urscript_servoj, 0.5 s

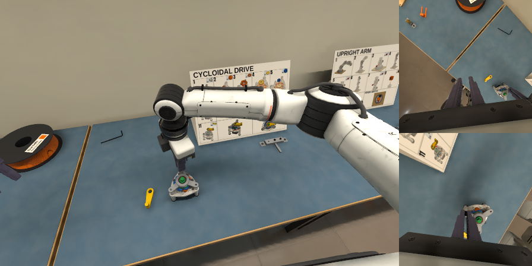R joints 78 11 -89 88 77 -88 -33, 441 7 96, 1 0 -100, -94 -34 -1, 7. L joints 109 73 -83 125 -70 107 -70, 330 311 304, -1 0 -100, 82 -58 0, 21. Torso joints 387. Base. Head -9 48. Camera 148 -12 574, 66 -10 -74, -15 -99 0
servoj([1.3584, 0.1934, -1.5494, 1.5374, 1.3495, -1.5378, -0.5718]) # right
rq_move(241) # right
servoj([1.9047, 1.2817, -1.4549, 2.1792, -1.2273, 1.8692, -1.2304]) # left
rq_move(213) # left
set_torso([0.387])
set_base([0.000, 0.000, 0.0000])
set_head([-0.1486, 0.8387])

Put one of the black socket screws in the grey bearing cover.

servoj([1.2883, 0.1807, -1.4700, 1.5268, 1.2871, -1.6065, 0.4549]) # right
rq_move(247) # right
servoj([1.9045, 1.2829, -1.4547, 2.1800, -1.2278, 1.8685, -1.2308]) # left
set_head([-0.1512, 0.8380])
